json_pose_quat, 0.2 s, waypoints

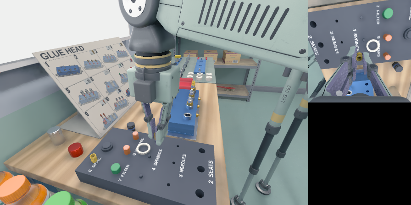R 719 -126 60, 1 0 -100, 61 -79 0, 11. Base. Camera 828 105 277, -37 -80 -48, -89 45 -6
{"arm": {"position": [0.719, -0.126, 0.060], "rotation": [0.001, 0.946, 0.324, 0.005], "gripper": 0.011}, "base": [0.000, 0.000, 0.000]}

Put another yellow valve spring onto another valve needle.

{"arm": {"position": [0.673, -0.157, 0.069], "rotation": [0.001, 0.946, 0.323, 0.000], "gripper": 0.006}}
